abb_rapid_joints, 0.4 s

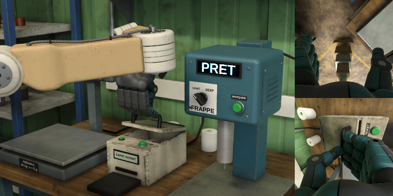R joints 1 94 100 -102 78 57, 450 -635 1083, 23 -23 -95, -67 67 -32, 0, tips 0 -15 179, 43 9 183, 14 9 183, -14 9 183, -43 9 183. L joints 99 0 25 21 -116 117, 657 -24 1230, 0 0 -100, 0 -100 0, 156, tips 0 97 180, 43 -93 183, 14 -93 183, -14 -93 183, -43 -93 183. Torso joints 571. Camera -1014 -406 1504, 96 -15 -25, -16 -99 -2
T_ROB_R: MoveAbsJ [0.7,94.2,99.6,-101.6,78.3,56.5], vmax, fine, tool0;
T_ROB_R: g_MoveTo 0.0;
T_ROB_R: Set_thumb [0.0,-15.2,178.9];
T_ROB_R: Set_index [42.7,9.3,182.8];
T_ROB_R: Set_middle [14.2,9.3,182.8];
T_ROB_R: Set_ring [-14.2,9.3,182.8];
T_ROB_R: Set_little [-42.7,9.3,182.8];
T_ROB_L: MoveAbsJ [98.8,0.2,24.8,21.0,-115.9,117.5], vmax, fine, tool0;
T_ROB_L: g_MoveTo 156.4;
T_ROB_L: Set_thumb [0.0,96.6,180.2];
T_ROB_L: Set_index [42.7,-93.4,183.4];
T_ROB_L: Set_middle [14.2,-93.4,183.4];
T_ROB_L: Set_ring [-14.2,-93.4,183.4];
T_ROB_L: Set_little [-42.7,-93.4,183.4];
Set_torso [571.1];

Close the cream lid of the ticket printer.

T_ROB_R: MoveAbsJ [-2.1,94.6,101.4,-102.3,75.7,57.9], vmax, fine, tool0;
T_ROB_R: Set_thumb [0.0,-15.4,178.8];
T_ROB_R: Set_index [42.7,7.7,182.4];
T_ROB_R: Set_middle [14.2,7.7,182.1];
T_ROB_R: Set_ring [-14.2,7.6,182.0];
T_ROB_R: Set_little [-42.7,8.7,182.7];
